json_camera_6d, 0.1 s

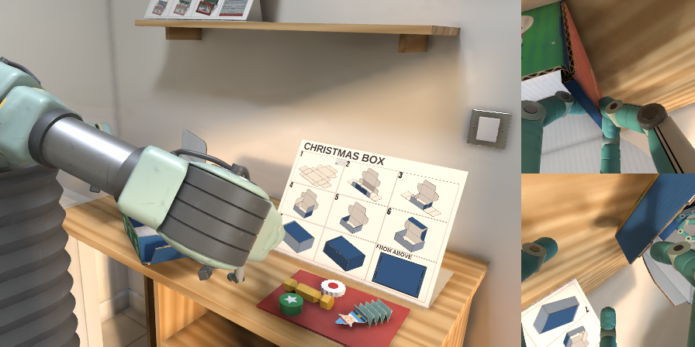R -77 158 940, -30 30 91, -28 -93 22, 95, tips 0 -60 147, 45 26 147, -47 27 147. L -322 80 1255, 37 71 60, -70 -22 68, 10, tips 0 -4 143, 12 -21 142, -11 -3 138. Base. Camera 540, 3 -95 -31
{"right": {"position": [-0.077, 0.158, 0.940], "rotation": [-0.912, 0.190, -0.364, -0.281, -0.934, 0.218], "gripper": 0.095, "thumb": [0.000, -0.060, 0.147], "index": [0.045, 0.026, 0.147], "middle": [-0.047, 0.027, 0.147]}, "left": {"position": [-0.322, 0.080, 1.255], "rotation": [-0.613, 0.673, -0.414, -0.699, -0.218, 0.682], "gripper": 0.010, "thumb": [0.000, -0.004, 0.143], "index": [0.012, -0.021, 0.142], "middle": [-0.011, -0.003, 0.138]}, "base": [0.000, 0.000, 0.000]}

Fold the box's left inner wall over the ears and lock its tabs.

{"right": {"position": [-0.070, 0.157, 0.949], "rotation": [-0.886, 0.206, -0.417, -0.310, -0.930, 0.199], "gripper": 0.077, "thumb": [0.000, -0.051, 0.147], "index": [0.037, 0.021, 0.147], "middle": [-0.037, 0.021, 0.147]}, "left": {"position": [-0.332, 0.086, 1.245], "rotation": [-0.546, 0.692, -0.472, -0.775, -0.203, 0.599], "gripper": 0.021, "thumb": [-0.007, -0.031, 0.118], "index": [0.005, 0.020, 0.127], "middle": [0.005, 0.003, 0.128]}, "base": [0.000, 0.000, 0.000]}
